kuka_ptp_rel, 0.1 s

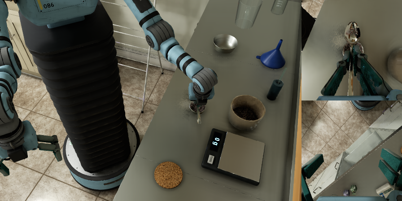R joints 70 0 45 0 -115 0, 553 -212 258, 0 0 -100, 0 100 0, 120. L joints 48 14 43 -7 -109 -36, 424 377 85, -35 21 -91, 39 92 6, 5. Torso joints 500. Camera 982 -52 915, -59 24 -77, 40 92 -1

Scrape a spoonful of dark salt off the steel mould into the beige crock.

R: PTP_REL {A1 -0.02, A2 0.01, A3 0.05, A4 0.01, A5 -0.03, A6 0.00}
L: PTP_REL {A1 0.45, A2 1.45, A3 -0.71, A4 2.71, A5 0.07, A6 4.73}
L: GRIP(0.0)
